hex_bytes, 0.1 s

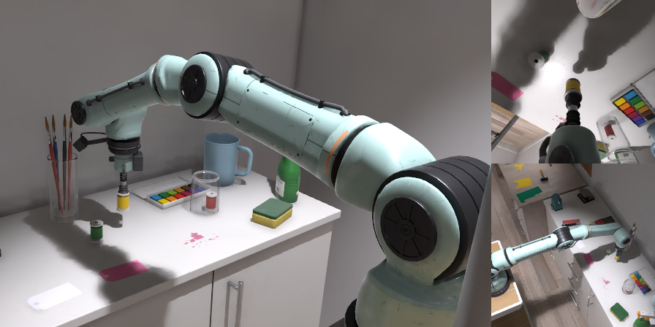R -231 537 1198, 0 100 0, -24 0 97, 0. Camera 627, 3 35 94, 100 -7 0

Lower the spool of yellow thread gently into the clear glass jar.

79E8226FA800800800FFF
